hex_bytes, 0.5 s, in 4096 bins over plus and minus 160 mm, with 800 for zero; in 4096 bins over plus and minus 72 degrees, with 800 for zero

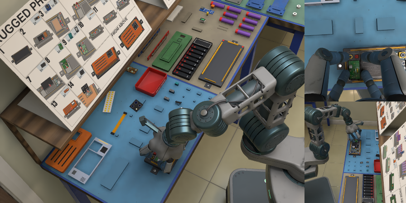R -56 1012 525, -28 94 19, 95 24 22, 45, tips 0 -31 158, 30 0 157, 0 33 158, -31 0 158. Base. Camera 1061, -6 81 58, 100 8 0

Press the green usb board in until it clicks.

7B57147B18008008009968007A78008598008008007EF7E37AD800800800800800
